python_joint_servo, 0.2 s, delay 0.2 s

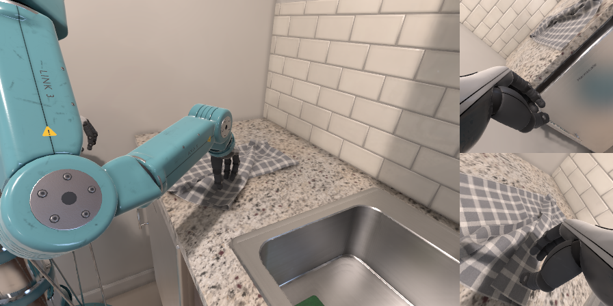R joints -35 28 32 122 41 -59 -2, 277 -456 965, 1 -1 -100, 99 -12 1, 35, tips 15 22 124, 21 72 126, 4 72 125. L joints 2 27 -45 124 15 -56 6, 308 31 956, 12 -13 -98, -66 73 -18, 10, tips 15 -34 124, 21 -59 125, 4 -60 125. Torso joints 470. Camera -243 -619 1324, 85 25 -46, 30 -95 5
right.servo_j([-0.610, 0.495, 0.560, 2.127, 0.712, -1.027, -0.027])
right.gripper.move(0.035)
right.move_thumb(0.015, 0.022, 0.124)
right.move_index(0.021, 0.072, 0.126)
right.move_middle(0.004, 0.072, 0.125)
left.servo_j([0.038, 0.473, -0.791, 2.156, 0.261, -0.977, 0.107])
left.gripper.move(0.010)
left.move_thumb(0.015, -0.034, 0.124)
left.move_index(0.021, -0.059, 0.125)
left.move_middle(0.004, -0.060, 0.125)
torso.move(0.470)

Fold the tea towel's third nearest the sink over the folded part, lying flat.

right.servo_j([-0.640, 0.493, 0.566, 2.118, 0.743, -1.003, -0.059])
right.move_index(0.021, 0.071, 0.126)
left.servo_j([0.037, 0.473, -0.791, 2.157, 0.260, -0.978, 0.107])
